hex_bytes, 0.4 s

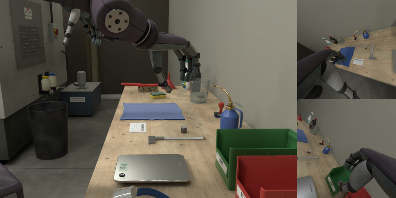R 70 115 668, 32 91 26, 71 -42 57, 42, tips 15 13 140, 21 70 141, 4 70 141, -12 70 136, -27 71 121. L -233 24 961, 0 100 0, -69 0 -72, 114, tips 15 24 137, 21 -109 141, 4 -109 141, -13 -110 136, -28 -111 118. Camera 411, 0 23 97, 100 0 0

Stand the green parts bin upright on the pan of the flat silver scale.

75A952C216CE667AE3B4E8018368018007C48008007C58008007CD8008007D88007FE7FB802800800800000800800800800800800800800800800800800800800800
